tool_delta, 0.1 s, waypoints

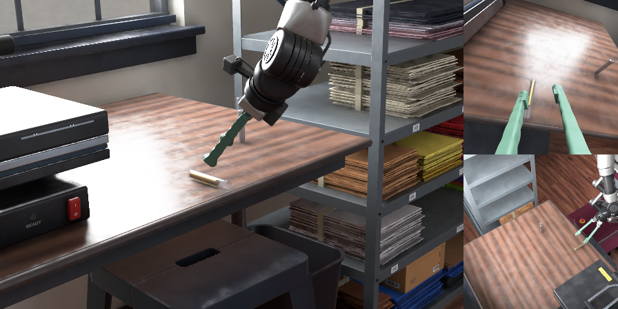R -31 390 1257, -46 71 53, 46 -32 83, 50. Camera 1184, -1 31 95, 100 3 0

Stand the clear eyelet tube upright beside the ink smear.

R500481501503501548500
